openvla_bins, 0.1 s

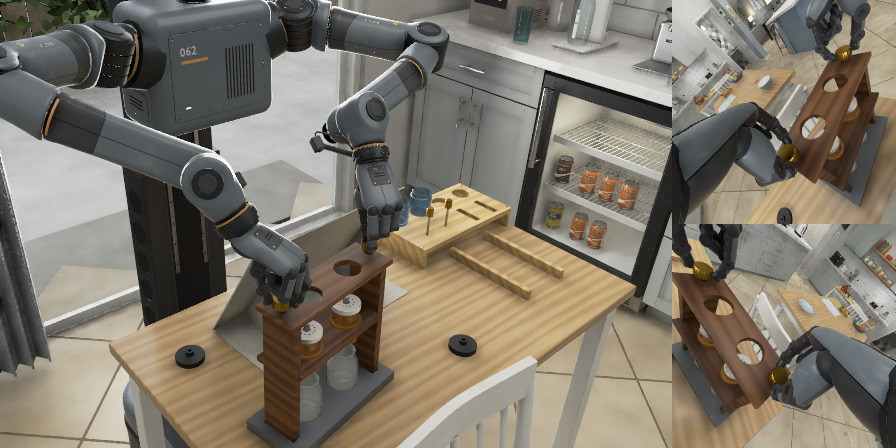R -84 116 1034, -4 86 51, 96 18 -23, 13, tips 17 25 123, 25 65 125, 6 45 64, -14 43 56. L 63 29 1189, -1 88 48, -31 -46 83, 14, tips 15 -24 124, 25 -64 125, 6 -45 64, -14 -43 57. Base. Camera 937, 3 -86 -51

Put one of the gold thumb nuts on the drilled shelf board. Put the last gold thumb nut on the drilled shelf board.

128 128 128 128 128 128 0 128 128 128 128 128 128 128 128 128 128 128 128 128 128 128 128 138 134 0 128 128 128 128 128 128 128 128 128 128 128 128 128 128 128
